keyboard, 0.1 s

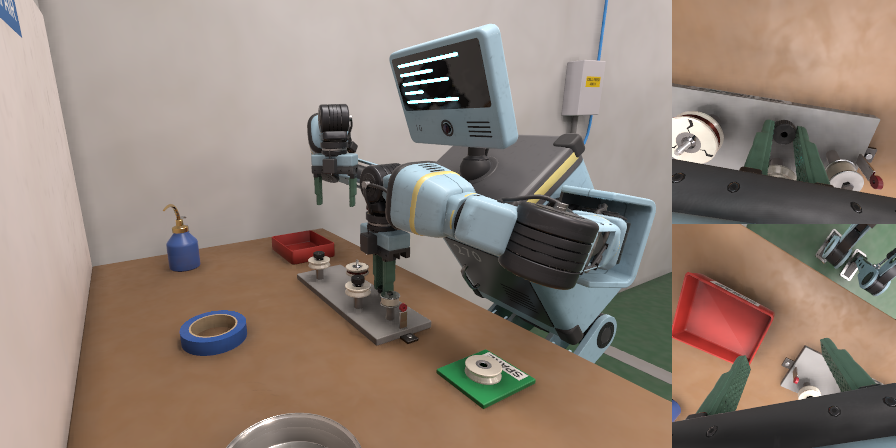R -6 210 1024, 0 100 0, 94 0 -35, 80. L 87 328 741, 0 100 0, 42 0 -91, 23. Base. Camera 1223, -1 26 97, 100 3 0

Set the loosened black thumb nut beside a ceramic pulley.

L> f1 x10
